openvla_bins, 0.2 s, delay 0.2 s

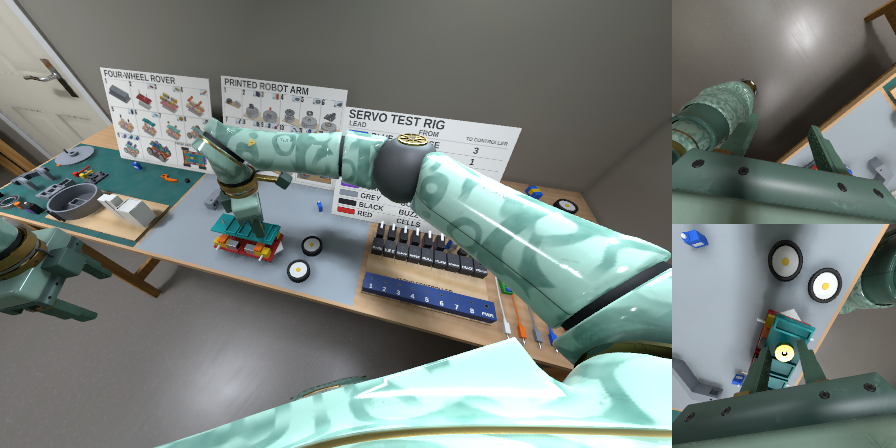R -184 4 531, 0 62 78, 33 74 -58, 36. L -432 123 399, 0 62 79, -27 -76 60, 69. Base. Camera 534, 0 -62 -78

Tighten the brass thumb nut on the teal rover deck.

128 128 128 128 78 65 84 128 128 128 128 128 128 160 128 128 128
